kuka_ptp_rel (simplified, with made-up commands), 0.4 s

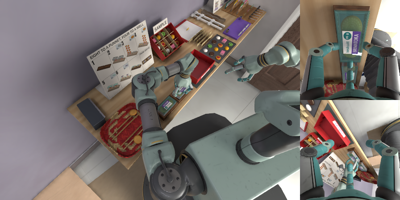R joints 101 93 -89 132 -118 86 54, 389 -401 204, 45 15 -88, -72 65 -25, 89, tips 0 -53 147, 45 26 147, -46 26 146. L joints 84 -8 -95 73 -126 101 -74, 472 -134 55, 0 -1 -100, -55 -83 1, 59, tips 0 41 147, 32 -18 146, -30 -17 146. Torso joints 296. Base. Camera 31 299 873, 47 -25 -85, -41 -91 5

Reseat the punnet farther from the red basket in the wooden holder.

R: GRIP(89.6)
L: PTP_REL {A1 -0.36, A2 0.13, A3 -0.17, A4 0.29, A5 -0.22, A6 -0.28, A7 0.34}
L: GRIP(44.5)
